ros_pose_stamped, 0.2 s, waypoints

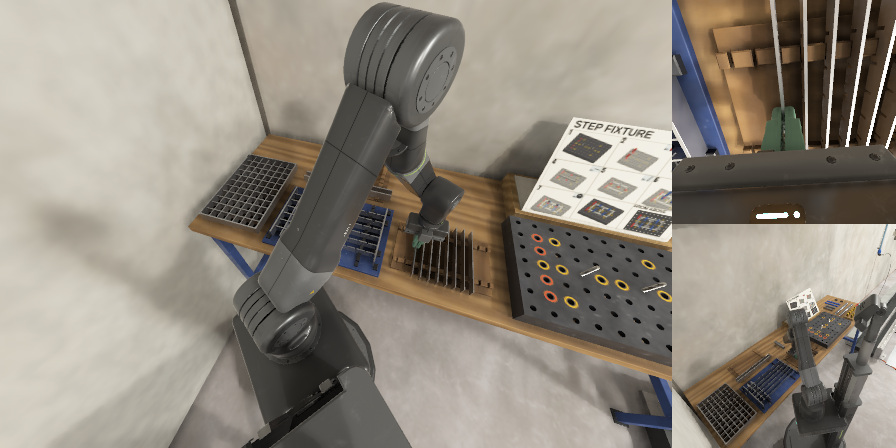R 74 -463 25, 0 0 -100, -76 -65 0, 2. Base. Head -32 54. Camera -108 -41 659, 50 -30 -81, -52 -85 0
pose: {position: {x: 0.0744, y: -0.4627, z: 0.0245}, orientation: {x: -0.907, y: 0.421, z: 0.001, w: 0.001}}
gripper: {position: 0.0019}
base: {forward: 0.0000, left: 0.0000, turn_left: 0.000}
head: {pan: -0.551, tilt: 0.948}

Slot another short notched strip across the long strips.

pose: {position: {x: 0.0781, y: -0.4597, z: 0.0598}, orientation: {x: -0.904, y: 0.427, z: -0.001, w: 0.000}}
gripper: {position: 0.0000}
base: {forward: 0.0004, left: 0.0003, turn_left: 0.000}
head: {pan: -0.566, tilt: 0.948}
